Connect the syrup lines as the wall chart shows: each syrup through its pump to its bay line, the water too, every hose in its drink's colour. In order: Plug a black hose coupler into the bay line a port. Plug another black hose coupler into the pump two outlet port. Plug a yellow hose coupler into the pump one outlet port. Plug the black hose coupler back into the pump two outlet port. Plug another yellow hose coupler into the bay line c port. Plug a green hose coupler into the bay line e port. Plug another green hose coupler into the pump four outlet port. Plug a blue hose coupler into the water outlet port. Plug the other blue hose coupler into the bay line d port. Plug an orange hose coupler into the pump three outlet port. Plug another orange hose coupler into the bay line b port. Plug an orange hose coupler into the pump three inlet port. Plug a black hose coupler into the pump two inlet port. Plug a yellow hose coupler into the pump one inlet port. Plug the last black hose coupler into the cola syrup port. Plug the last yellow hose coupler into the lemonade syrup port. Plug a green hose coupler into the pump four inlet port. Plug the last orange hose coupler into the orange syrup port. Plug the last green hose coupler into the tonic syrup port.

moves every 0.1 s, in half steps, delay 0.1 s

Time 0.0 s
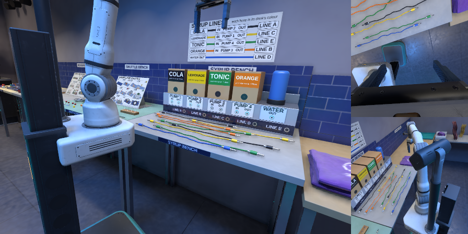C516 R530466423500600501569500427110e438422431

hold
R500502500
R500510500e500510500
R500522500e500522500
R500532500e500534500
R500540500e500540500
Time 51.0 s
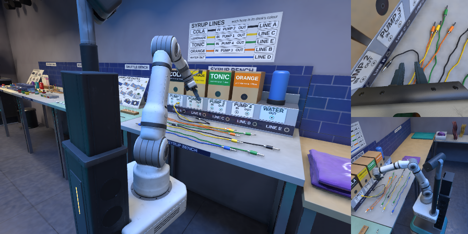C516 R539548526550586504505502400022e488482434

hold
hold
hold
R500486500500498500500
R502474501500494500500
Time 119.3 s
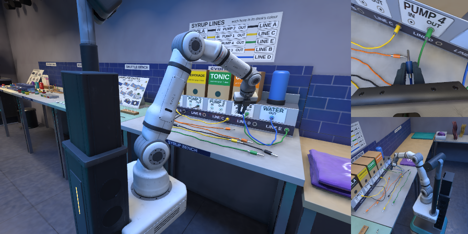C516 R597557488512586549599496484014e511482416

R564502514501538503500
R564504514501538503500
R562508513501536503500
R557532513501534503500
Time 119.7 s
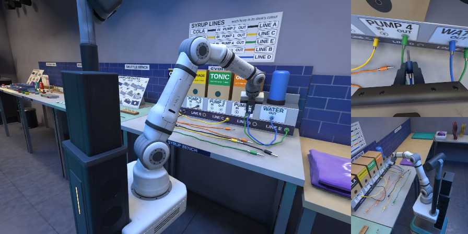C516 R611558491522586545590499457014e518485420

R551558511502530504500
R531574507502518501500
R511578502
R498562499
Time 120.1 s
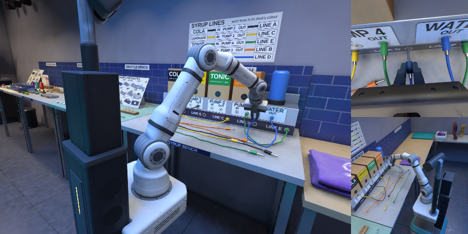C516 R618570492527587542584501445014e525489424

R498544499500500500500
R499520497
hold
hold
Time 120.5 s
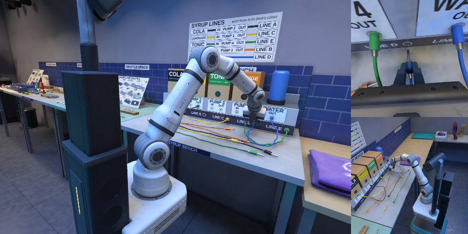C516 R618578492527586542583500445014e527491425

hold
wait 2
R507500511
R513500521501502498500
R515502525
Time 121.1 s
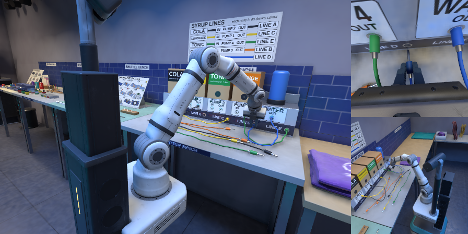C516 R619578494528586542583500444014e528492427

R515500525
R517500526
R518500529
R519500527
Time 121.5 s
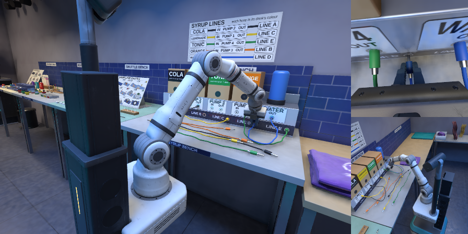C516 R622578499528586542583500444014e531495430

R519500527
R518500525
R510500515
R503498502
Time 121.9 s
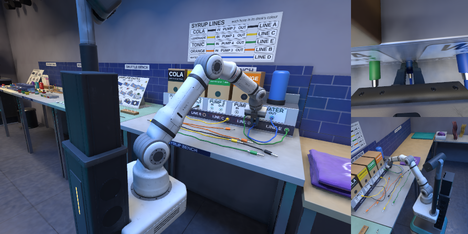C516 R624579502527587541583500444014e533497432

R498498496
R497498494
hold
hold
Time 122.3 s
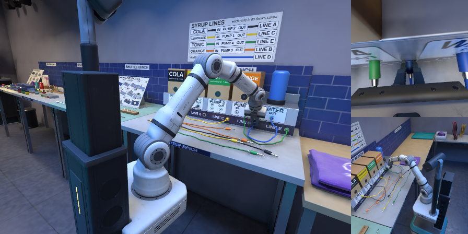C516 R624579502529586543583500444014e532496431

R497498494499500502514
R497498494499500502508
hold
R498496496
hold
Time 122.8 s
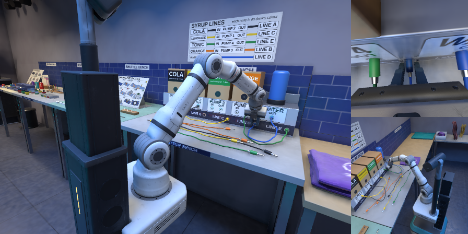C516 R624578501528586542583500444022e532496431

hold
R500490500
R500476500
R501454498
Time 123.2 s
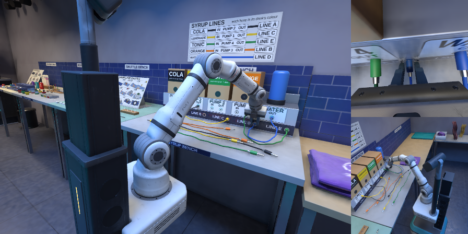C516 R624576501528586542583500444022e532496430

R499430497500502500500
R492420498500506500500
R481420496500514500500
R469438493500524500500
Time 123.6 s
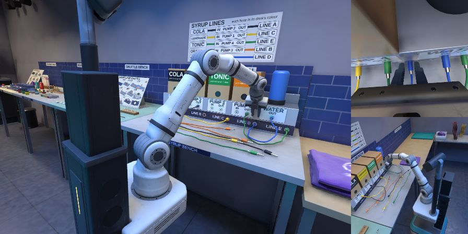C516 R622561501530586541580500440022e527492428

R460466493500532500500
R457490494500536500500
R458500496500536500500
R459502499500536500500
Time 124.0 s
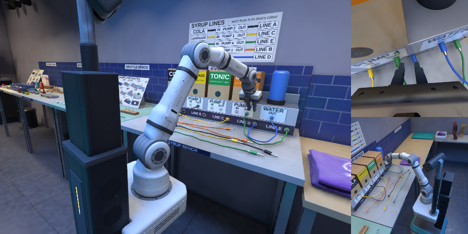C516 R613556499539586532563501422022e517486426

R461502500500536500500
R460500502500538500500
R460500502500538500500
R460500502499538502500
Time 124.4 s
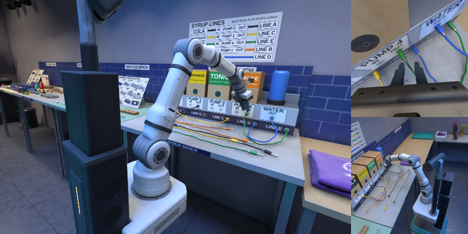C516 R606557499546586522542500409022e512484426

R461502500499536502500
R460502502500536500500
R460502502500538500500
R460504502502538501500
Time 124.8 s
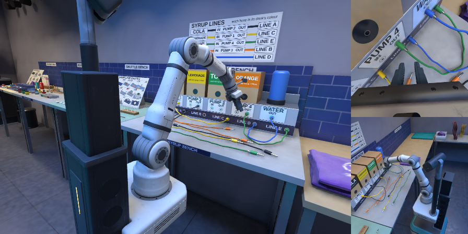C516 R596557500550586507513500401022e506483429

R460510502502538501500
R458522501500536500500
R457544503499536502500
R463562504499532502500
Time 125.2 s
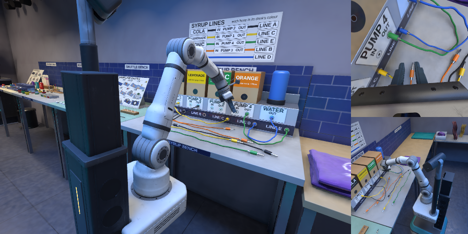C516 R587562500549587493486500401022e505484432

R473572503500524500500
R483568502500514500500
R491550499502506501500
R497530501
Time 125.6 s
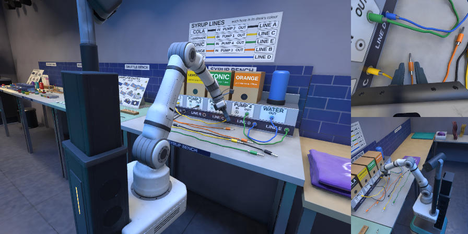C516 R583575500548587487474500403022e506486437

hold
R500502500
hold
hold
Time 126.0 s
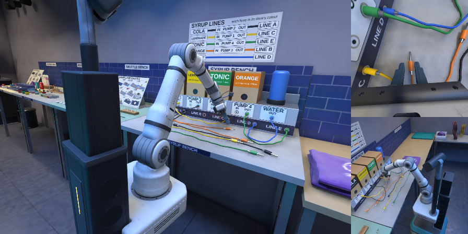C516 R583577500548587488474501404022e507487438

hold
R500512500
R499524497
R501534498497500501500
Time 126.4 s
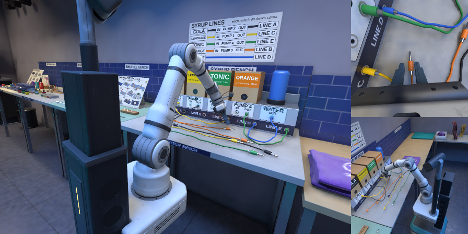C516 R583580500548587487474500403022e507487439

R501536498
R501534498
R501526498
R501512498
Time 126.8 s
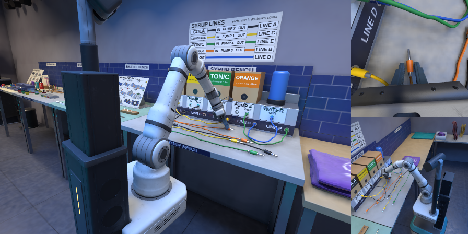C516 R583586500548587486474499404022e509489441

R500504500
hold
R498500499500500500478
hold
hold
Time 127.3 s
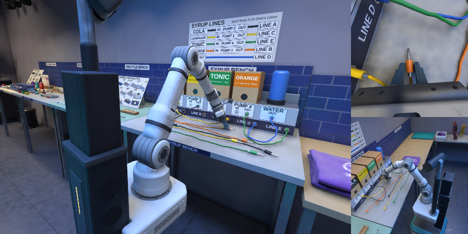C516 R583587500548587487474499404019e509489441

hold
hold
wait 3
R500482500
R500462500
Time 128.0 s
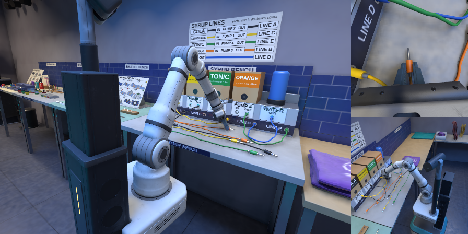C516 R583587500548587487474499404014e509489441

R494440499
R482430494
R449442489
R418466482
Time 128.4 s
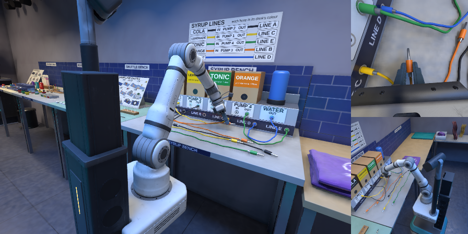C516 R581576499548587487474500403014e505486437

R400490476
R396504476
R395514478
R400516481499496502500
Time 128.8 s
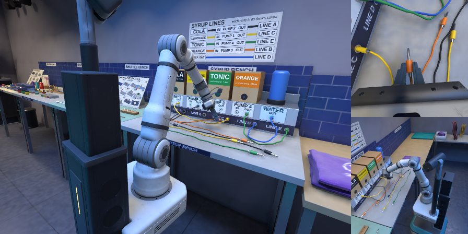C516 R559573494548587487474500403014e492480426

R426510496499482502500
R458500512502470501500
R488494525502464501500
R507490527500462500500
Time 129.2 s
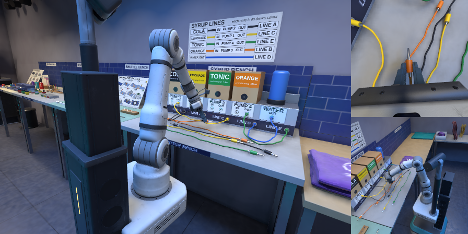C516 R546574494550587495489500401014e488478421

R519488532500462500500
R525488533500464500500
R529486533500464500500
R534486534500462500500
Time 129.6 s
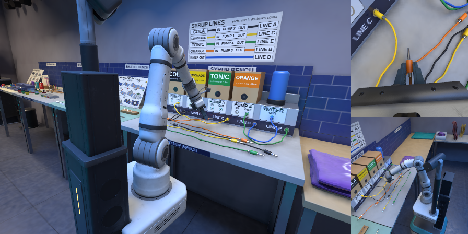C516 R549572500549587506513500401014e488477420

R535484535500462500500
R535484535500464500500
R534486534500464500500
R534486534500462500500
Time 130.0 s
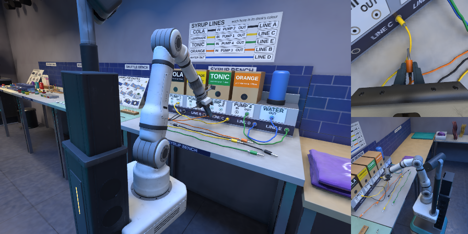C516 R556569508546587519540500408014e491478421

R534484534500462500500
R534484534500462500500
R534484534501462498500
R532484533501464498500
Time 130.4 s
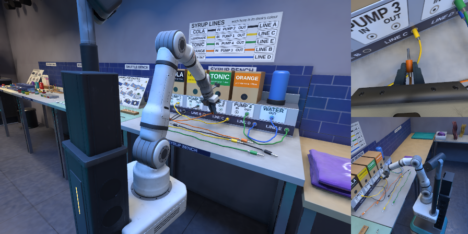C516 R564565516537587532566500425014e496480424

R528488531500466500500
R524492526500470500500
R518504517500480500500
R511512509500488500500
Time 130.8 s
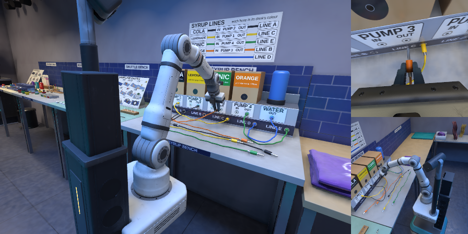C516 R570563522529587540581500442014e501482428

R504512505
hold
R498500499
hold
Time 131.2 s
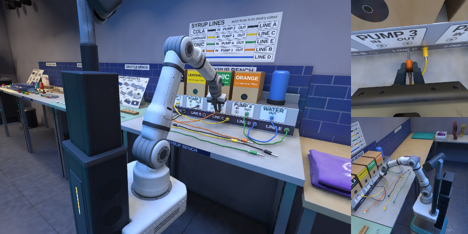C516 R571565523528587541583500445014e502482429

hold
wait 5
R506500510
R512498519
R515500525
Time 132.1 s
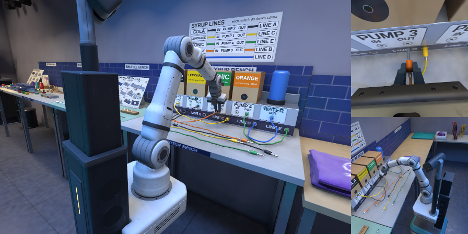C516 R572565524528587541583500444014e503483430

R516500523
R517500526
R519500527
R520500530
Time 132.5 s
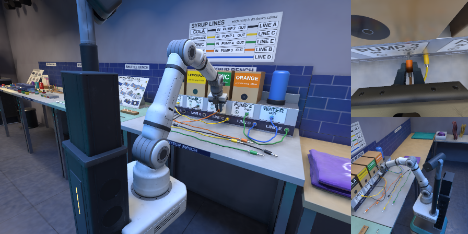C516 R575565529527587541583500445014e506485435

R520502530
R516502523
R509502512
R504500505
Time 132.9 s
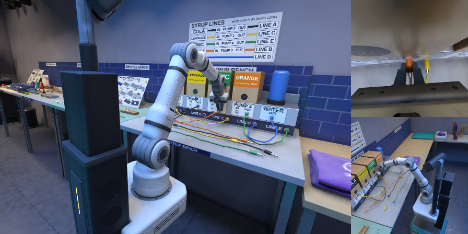C516 R577565532527588540583500445014e508487437

R498500499
R498500496
hold
hold
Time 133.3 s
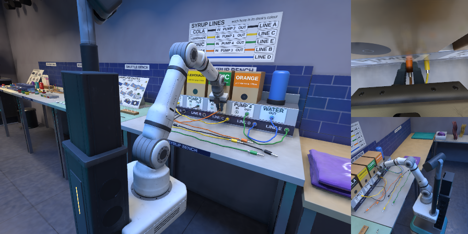C516 R577565532528587542583500445014e507486436

R505500507
R510502515
hold
hold
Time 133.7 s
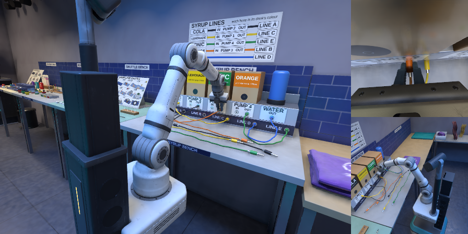C516 R577565532527588540583500445014e508487437

R503502506
R498500499
hold
R498500496
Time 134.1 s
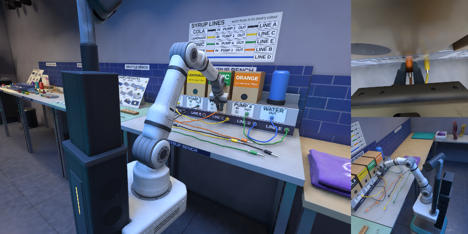C516 R577565532528587541583500445014e507486436

hold
hold
hold
R498500499499498502515
R497500498499498502509
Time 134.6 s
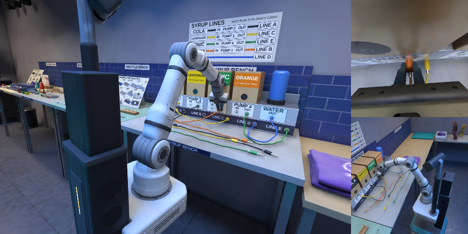C516 R577565532527587542583500445014e507486436

R497500498500500500500
hold
hold
hold
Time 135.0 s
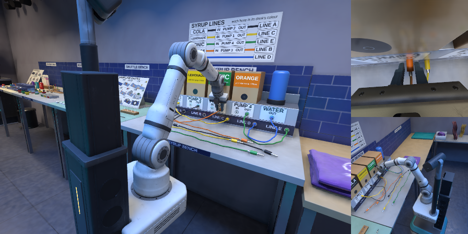C516 R576565532527587542583500445023e507486436

R500490500
R500476500
R484464500500496500500
R457462503500488500500
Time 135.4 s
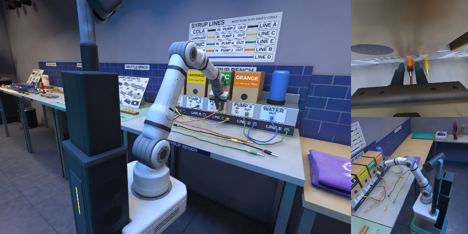C516 R575561532527587542584500446023e506485435

R429470510500478500500
R409486521500470500500
R398496531500466500500
R398498540500464500500
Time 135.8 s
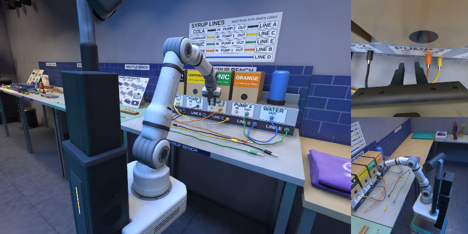C516 R557557536518587547593500464023e499482431

R399500545499464502500
R399500545499464502500
R399500545502462501500
R400498544502462501500
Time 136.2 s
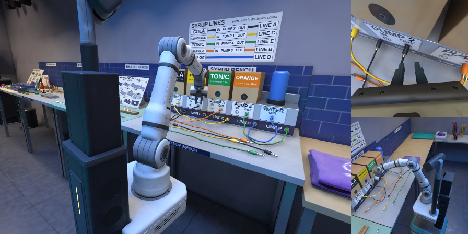C516 R538557544507587549599500486023e496482433

R400500544499464502500
R400500544499464502500
R400500544502464501500
R400498544502464501500
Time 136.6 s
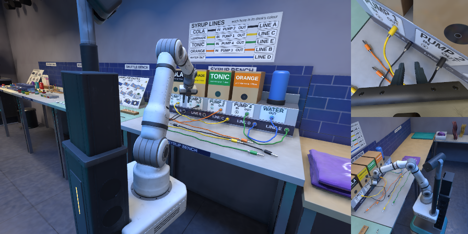C516 R514557554492587549599500517023e492484439

R399498543502464501500
R401498542500464500500
R402502540500464500500
R401506542501464503500
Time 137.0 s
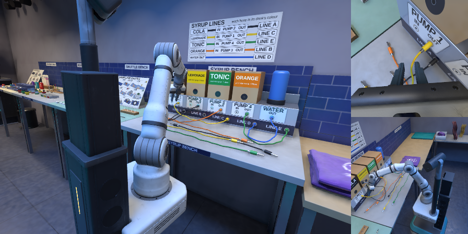C516 R493557563479587545591500542023e488487447

R408524539501466503500
R421550532500470500500
R439568525500478500500
R459572518502484501500
